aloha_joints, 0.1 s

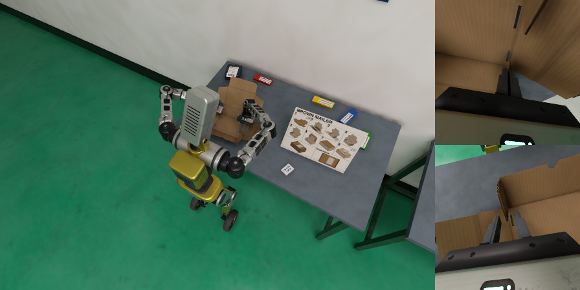R joints 87 11 -108 66 -62 93 -133, 413 -57 61, -51 -5 -86, -8 100 -1, 30. L joints 88 45 -106 112 -120 69 -101, 471 178 62, 37 3 -93, -8 100 0, 2. Torso joints 445. Base. Camera -351 -491 1459, 37 33 -87, 54 -84 -9
[1.538, 0.789, -1.853, 1.954, -2.099, 1.208, -1.757, 0.02, 1.521, 0.186, -1.892, 1.146, -1.074, 1.621, -2.320, 0.27, 0.445, 0.000, 0.000, 0.000]

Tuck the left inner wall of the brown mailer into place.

[1.535, 0.782, -1.857, 1.946, -2.091, 1.208, -1.770, 0.00, 1.584, 0.227, -1.902, 1.249, -1.050, 1.591, -2.227, 0.27, 0.446, 0.000, 0.000, 0.000]
